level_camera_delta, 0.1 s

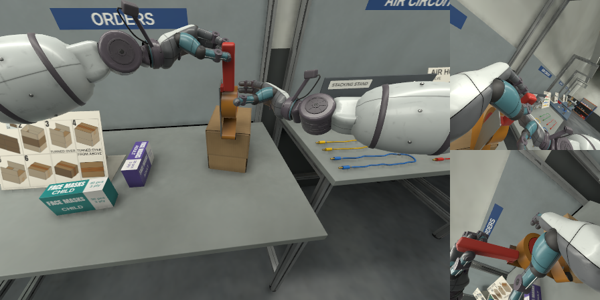R 34 202 558, -99 2 14, 14 10 99, 119, tips 21 -41 133, 30 157 134, 6 157 135. L 1 83 530, 96 26 -7, -14 26 -95, 16, tips 23 -36 153, 31 -73 155, 6 -72 154. Base. Head 0 38. Camera 570, 0 62 79, 100 0 0

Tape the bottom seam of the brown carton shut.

R505514505488501502500t500500500i500500500m500500500 L500499499501500500485t499472491i499520492m501510495 B500500500 E501500
